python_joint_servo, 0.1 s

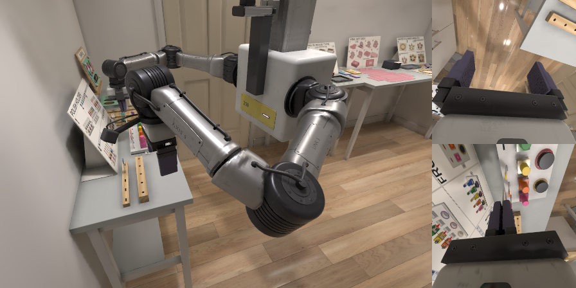R joints 92 68 -91 99 91 -91 -50, 506 -427 187, 0 0 -100, -99 15 0, 2. L joints 82 35 -60 106 90 -116 69, 494 164 286, 0 0 -100, 0 -100 0, 94. Torso joints 370. Base. Camera 590 616 601, -40 -74 -53, -88 47 0
right.servo_j([1.610, 1.180, -1.588, 1.724, 1.589, -1.584, -0.874])
right.gripper.move(0.002)
left.servo_j([1.428, 0.613, -1.055, 1.850, 1.574, -2.018, 1.207])
left.gripper.move(0.094)
torso.move(0.370)
base.move(0.000, 0.000, 0.000)

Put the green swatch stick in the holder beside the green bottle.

right.servo_j([1.580, 1.253, -1.620, 1.697, 1.570, -1.527, -0.983])
right.gripper.move(0.000)
left.servo_j([1.423, 0.615, -1.057, 1.852, 1.569, -2.015, 1.205])
torso.move(0.373)
